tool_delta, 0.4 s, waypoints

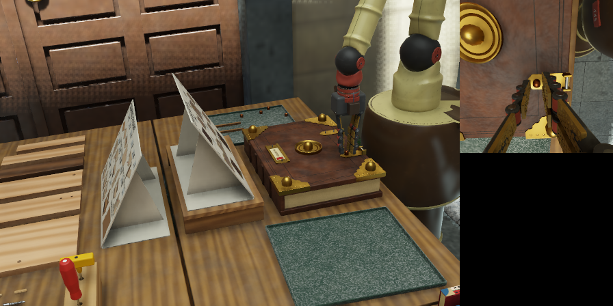R 309 744 1417, 0 100 0, 98 0 22, 20. Base. Camera 1720, -3 46 89, 100 7 0

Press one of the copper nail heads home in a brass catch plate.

R498500492499500499500 B500500500
